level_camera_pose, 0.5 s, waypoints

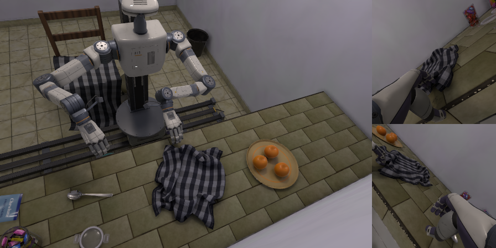R -253 922 484, 14 98 -15, 67 -21 -71, 35, tips 15 22 125, 21 71 125, 4 72 125, -12 72 122, -27 75 109. L 54 1010 609, 15 93 -34, -37 38 85, 74, tips 15 -2 124, 21 -91 125, 4 -93 125, -12 -94 122, -28 -94 107. Camera 1044, 11 82 57, 99 -13 0
R437730371514598485567479429035t500500500i500500500m500500500r500500500l500500500 L514752402515593466463538585074t500500500i500500500m500500500r500500500l500500500

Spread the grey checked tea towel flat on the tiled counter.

R437731371514598485567479429035t500501500i500499500r500501500 L514762402515593465463538585076t500501500i500498500
